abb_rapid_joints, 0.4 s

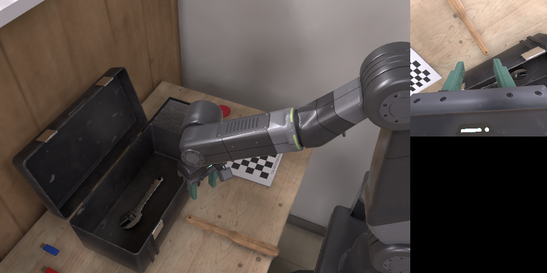R joints 75 25 89 0 66 41, 112 -450 1093, 1 -1 -100, 90 -44 1, 49. Torso joints 516. Camera 620 -196 1866, -62 -30 -72, -43 90 -1
MoveAbsJ [75.1,24.9,88.8,0.2,65.8,40.7], vmax, fine, tool0;
g_MoveTo 49.4;
Set_torso [515.6];

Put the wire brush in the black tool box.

MoveAbsJ [73.8,22.8,98.3,0.4,58.5,28.4], vmax, fine, tool0;
g_MoveTo 52.4;
